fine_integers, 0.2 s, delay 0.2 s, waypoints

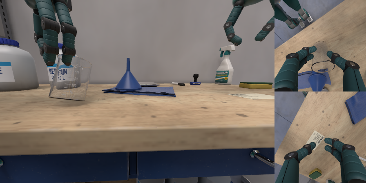R 455 -324 1072, 1 0 -100, 76 65 1, 23, tips 0 -21 146, 12 19 147, -12 19 147. L 387 156 1003, 0 0 -100, 56 83 0, 31, tips 0 26 145, 12 -18 147, -12 -26 147. Camera 189 -3 967, 98 -4 -17, -4 -100 0
45468,-32405,107245,13087,28444,17,2270,0,-2058,14575,1152,1924,14677,-1152,1921,14688,38681,15647,100328,9282,29990,-20,3072,0,2610,14495,1151,-1792,14676,-1152,-2554,14685

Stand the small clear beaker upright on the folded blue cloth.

45447,-32402,107255,13087,28443,18,2260,0,-2096,14636,1152,1951,14692,-1151,1915,14681,38685,15642,100307,9285,29991,-18,9121,0,5638,14548,1152,-5531,14677,-1151,-5633,14631
